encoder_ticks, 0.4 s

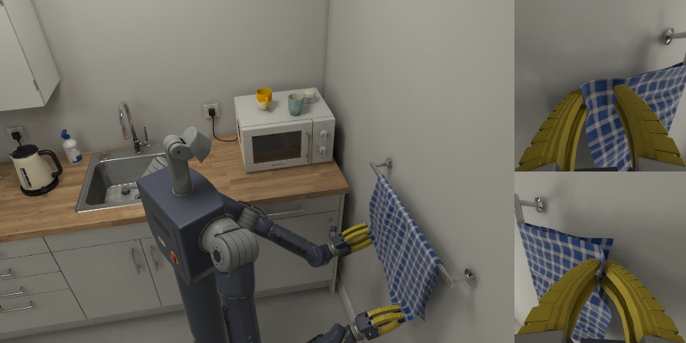R joints -18 22 13 102 51 40 -141, 468 -578 933, 79 -45 42, 37 -20 -91, 0. L joints 42 -11 -80 51 65 62 -151, 675 -269 942, 79 -45 42, -37 20 91, 46. Camera -364 -940 2176, 46 64 -61, 79 -61 -5
1841,2300,2200,3205,2634,2502,442,0,2521,1921,1140,2625,2784,2750,331,46

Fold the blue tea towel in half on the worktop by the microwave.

1841,2300,2200,3205,2634,2502,442,0,2520,1924,1145,2637,2788,2744,323,46
